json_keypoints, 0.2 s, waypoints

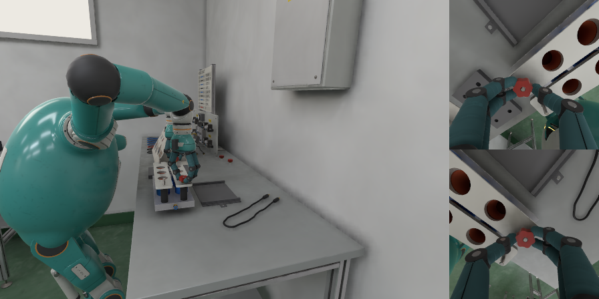R 278 -382 126, 1 0 -100, 44 -90 1, 21, tips 0 -19 145, 12 19 146, -12 19 146. L 353 -139 126, 1 0 -100, -87 -48 -1, 21, tips 0 20 145, 12 -20 146, -12 -18 146. Base. Camera -48 -1065 390, 57 79 -22, 81 -58 2
{"right": {"points": [276.9, -381.2, 245.9, 268.6, -363.3, 125.8, 286.7, -399.9, 126.0], "thumb": [0.0, -19.2, 145.0], "index": [11.5, 18.7, 146.0], "middle": [-11.5, 18.9, 146.2]}, "left": {"points": [352.2, -139.1, 246.4, 335.1, -149.0, 126.3, 371.3, -129.0, 126.6], "thumb": [0.0, 19.5, 145.0], "index": [11.5, -19.7, 146.2], "middle": [-11.5, -18.2, 145.9]}, "base": [0.0, 0.0, 0.000]}

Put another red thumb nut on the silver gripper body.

{"right": {"points": [278.2, -381.7, 244.9, 278.2, -368.1, 124.9, 278.2, -394.4, 124.8], "thumb": [0.0, -2.6, 138.4], "index": [11.5, 5.3, 141.4], "middle": [-11.5, 5.2, 141.9]}, "left": {"points": [352.0, -139.9, 246.4, 339.5, -140.0, 126.3, 366.0, -138.4, 126.5], "thumb": [0.0, 4.1, 138.2], "index": [11.5, -5.6, 141.2], "middle": [-11.5, -6.1, 141.8]}}
